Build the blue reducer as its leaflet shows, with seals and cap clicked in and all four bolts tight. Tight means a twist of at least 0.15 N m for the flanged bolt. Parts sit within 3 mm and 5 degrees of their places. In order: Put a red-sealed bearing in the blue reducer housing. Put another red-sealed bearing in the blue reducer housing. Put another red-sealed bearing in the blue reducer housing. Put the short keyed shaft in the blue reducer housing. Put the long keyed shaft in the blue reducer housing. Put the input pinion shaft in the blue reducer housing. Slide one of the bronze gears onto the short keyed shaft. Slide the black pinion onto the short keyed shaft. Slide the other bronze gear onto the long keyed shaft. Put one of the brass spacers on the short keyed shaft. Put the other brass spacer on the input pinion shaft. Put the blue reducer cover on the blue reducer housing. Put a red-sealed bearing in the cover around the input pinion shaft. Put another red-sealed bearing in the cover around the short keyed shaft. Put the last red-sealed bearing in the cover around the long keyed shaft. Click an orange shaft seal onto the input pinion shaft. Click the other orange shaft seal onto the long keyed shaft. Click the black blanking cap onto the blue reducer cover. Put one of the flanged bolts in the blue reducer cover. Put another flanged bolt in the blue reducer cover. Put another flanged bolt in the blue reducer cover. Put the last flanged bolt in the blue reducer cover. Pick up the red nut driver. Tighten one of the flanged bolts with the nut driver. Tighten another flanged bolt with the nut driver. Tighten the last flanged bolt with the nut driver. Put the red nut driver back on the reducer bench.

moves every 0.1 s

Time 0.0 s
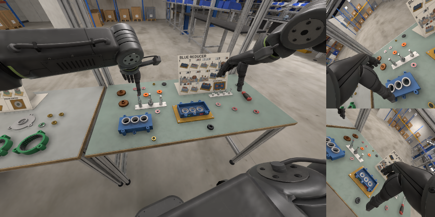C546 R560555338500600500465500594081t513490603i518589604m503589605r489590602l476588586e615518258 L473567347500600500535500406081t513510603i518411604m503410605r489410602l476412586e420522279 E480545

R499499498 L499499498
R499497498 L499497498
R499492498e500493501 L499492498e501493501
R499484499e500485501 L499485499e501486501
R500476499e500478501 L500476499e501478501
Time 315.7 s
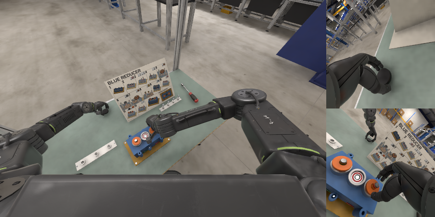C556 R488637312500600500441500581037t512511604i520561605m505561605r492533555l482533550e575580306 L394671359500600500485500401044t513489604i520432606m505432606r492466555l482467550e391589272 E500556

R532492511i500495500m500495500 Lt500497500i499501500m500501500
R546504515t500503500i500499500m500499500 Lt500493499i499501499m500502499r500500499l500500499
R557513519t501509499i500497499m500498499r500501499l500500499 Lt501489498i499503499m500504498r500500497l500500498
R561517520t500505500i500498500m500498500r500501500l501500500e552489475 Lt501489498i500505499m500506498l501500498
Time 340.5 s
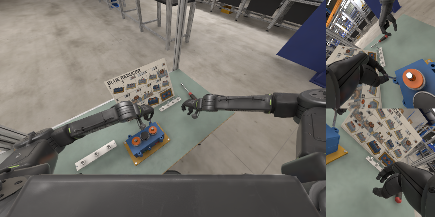C556 R537645341500600500441500581022t513522605i520557605m505557605r492534556l482533550e608563290 L481636325497600504437501422000t518471605i518453606m505462552r491464547l482465543e399597275 E500556

L500506499507500505500
L500505499
L500504499
L499504499
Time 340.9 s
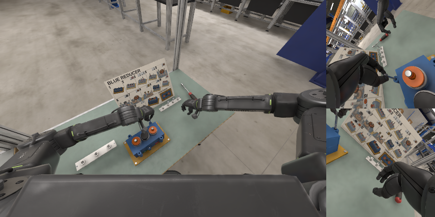C556 R537645341500600500441500581022t513522605i520557605m505557605r492534556l482533550e608563291 L481638326492599510437503422000t518471605i518454606m505462552r491464547l482465543e400598275 E500556

L500504498
L500504498
hold
hold
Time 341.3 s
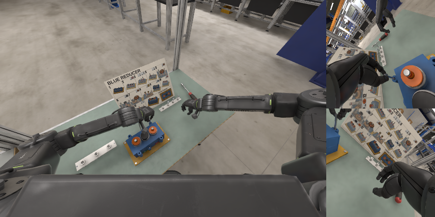C556 R537645341500600500441500581022t513522605i520557605m505557605r492534556l482533550e608563291 L481639326492599510437503422000t518471605i518454606m505462552r491464547l482465543e400599274 E500556

hold
hold
L499507499
L499514499
L500519499
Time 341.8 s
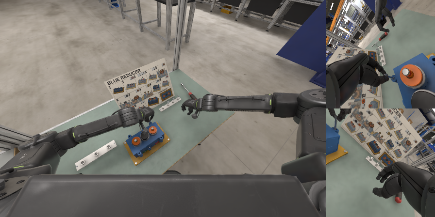C556 R537645341500600500441500581022t513522605i520557605m505557605r492534556l482533550e608563291 L481641326492599510437503422000t518471605i518454606m505462552r491464547l482465543e400599274 E500556

L500520499
L500516499
L500511499
L500507499
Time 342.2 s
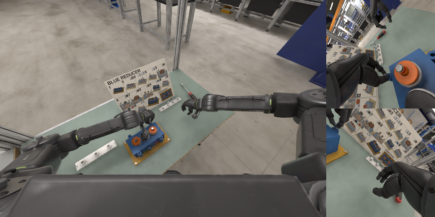C556 R537645341500600500441500581022t513522605i520557605m505557605r492534556l482533550e608563291 L481647326492599510437503422000t518471605i518454606m505462552r491464547l482465543e401601272 E500556

L500505499e500499501
hold
hold
hold
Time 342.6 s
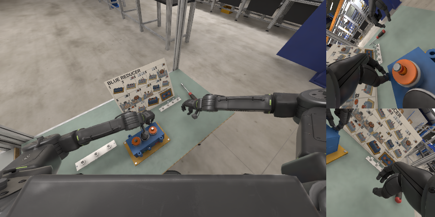C556 R537645341500600500441500581022t513522605i520557605m505557605r492534556l482533550e608563291 L481649326492599510437503422000t518470605i518453606m505462552r491464547l482465543e401601272 E500556

hold
Rt500499500i500502501m500499500
Rt499492501i499510502m500493497
Rt500483501i497518501m499482481
Rt500474500i495525499m500482468
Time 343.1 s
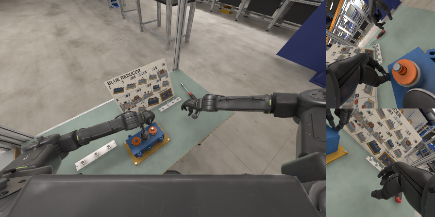C556 R537645341500600500441500581034t513511606i518571607m505542592r492534556l482533550e608563291 L481649326492599510437503422000t518470605i518453606m505462552r491464547l482465543e401601272 E500556

Rt501478498i496521497m500490466 Lt501484494r500499500
Rt500485498i496513497m501497480
Rt500491498i497505498
Rm500500496
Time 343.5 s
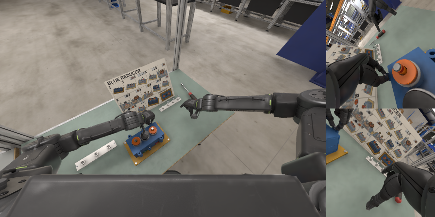C556 R537645341500600500441500581058t513491604i514588604m505536565r492534556l482533550e608563291 L481649326492599510437503422000t518471605i518453606m505462552r492464547l482465543e401601273 E500556

hold
R497499504t500506501i500494501 Lt500492498i498509497
R492499514t500512501i500488501 L500500499500501500500t500501500i500501500
R486499527t500512501i500488501 L499499499i501499500
